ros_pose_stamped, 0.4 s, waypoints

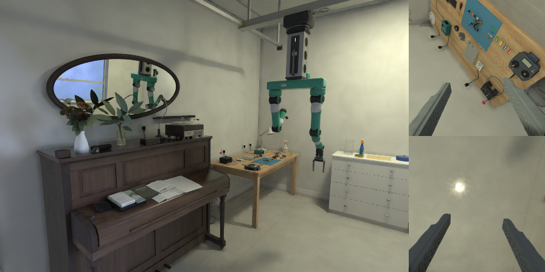R 175 -212 924, 0 0 -100, 0 100 0, 80. L 353 326 1353, 51 55 -66, -54 -39 -75, 80. Base. Camera -2270 -734 1554, 77 63 -13, 64 -77 0
right_pose: {position: {x: 0.1755, y: -0.2118, z: 0.9235}, orientation: {x: 0.000, y: -1.000, z: 0.000, w: 0.000}}
right_gripper: {position: 0.0800}
left_pose: {position: {x: 0.3531, y: 0.3265, z: 1.3531}, orientation: {x: -0.825, y: 0.386, z: -0.127, w: 0.393}}
left_gripper: {position: 0.0800}
base: {forward: 0.0000, left: 0.0000, turn_left: 0.000}

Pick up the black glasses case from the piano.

right_pose: {position: {x: 0.1754, y: -0.2119, z: 0.9235}, orientation: {x: 0.000, y: -1.000, z: 0.000, w: 0.000}}
left_pose: {position: {x: 0.3531, y: 0.3264, z: 1.3531}, orientation: {x: -0.825, y: 0.386, z: -0.127, w: 0.394}}
base: {forward: -0.1304, left: 0.0209, turn_left: 0.002}
